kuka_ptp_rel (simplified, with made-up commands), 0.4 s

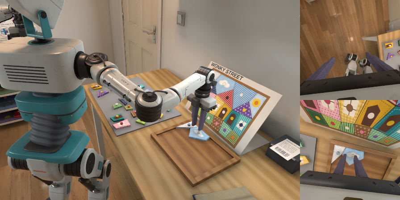R joints 104 133 -96 96 -99 95 10, 88 -676 842, 0 0 -100, -73 -68 0, 31. L joints 117 65 -84 121 -64 110 -89, 332 279 1045, 0 0 -100, 50 -87 0, 128. Torso joints 303. Base. Camera -713 -571 1451, 85 13 -52, 15 -99 0

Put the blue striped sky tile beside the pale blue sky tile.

R: PTP_REL {A1 1.34, A2 -4.32, A3 -2.46, A4 10.12, A5 0.82, A6 0.93, A7 4.53}
